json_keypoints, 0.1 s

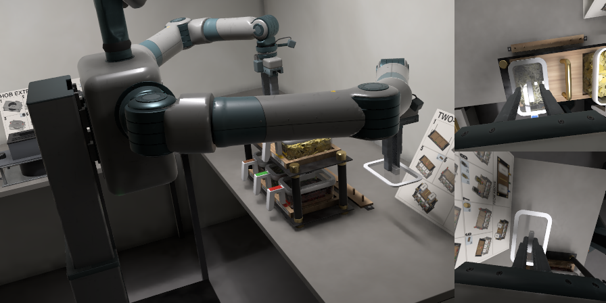R 705 -128 193, 0 0 -100, -100 3 0, 13. L 549 319 281, -1 0 -100, 1 -100 0, 50. Base. Camera -51 -1194 820, 25 89 -39, 94 -32 -12
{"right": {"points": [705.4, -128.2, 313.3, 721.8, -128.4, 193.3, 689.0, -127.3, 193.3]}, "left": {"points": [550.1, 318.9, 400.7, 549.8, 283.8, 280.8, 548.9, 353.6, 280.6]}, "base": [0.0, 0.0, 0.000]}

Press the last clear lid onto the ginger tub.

{"right": {"points": [693.6, -110.2, 386.8, 704.2, -108.8, 266.8, 682.9, -111.1, 266.8]}, "left": {"points": [549.2, 321.3, 434.8, 549.1, 286.3, 314.8, 548.2, 356.1, 314.7]}, "base": [0.0, 0.1, 0.000]}
